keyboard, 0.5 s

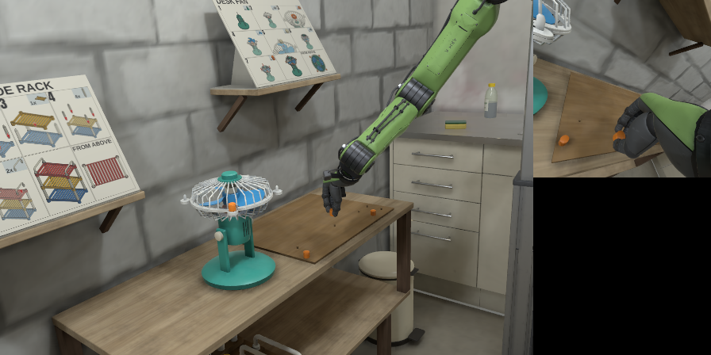R 152 475 1281, -4 99 14, -27 -15 95, 9, tips 16 34 124, 24 58 125, 6 58 125, -10 43 56. Base. Camera 613, -2 27 96, 100 7 0

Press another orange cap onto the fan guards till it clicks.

> a101 r102 s49 k1 e9 l1 x9 thumb 0 1 0 middle 0 -1 0
